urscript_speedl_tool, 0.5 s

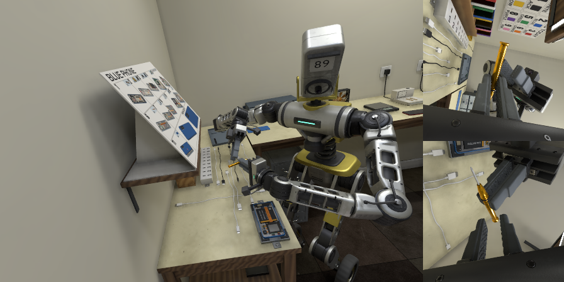R 25 410 732, -28 57 -77, 32 -71 -63, 20. L 51 433 712, -47 0 88, 2 -100 1, 9. Base. Camera 612, -7 41 91, 99 17 0

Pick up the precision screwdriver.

speedl(in_tool([0.019, 0.014, -0.020, 0.25, 0.21, -0.12]), a=5) # right
rq_move(208) # right
speedl(in_tool([-0.002, -0.007, 0.002, -0.01, 0.00, 0.67]), a=5) # left
rq_move(240) # left
set_base([0.000, 0.000, 0.000])
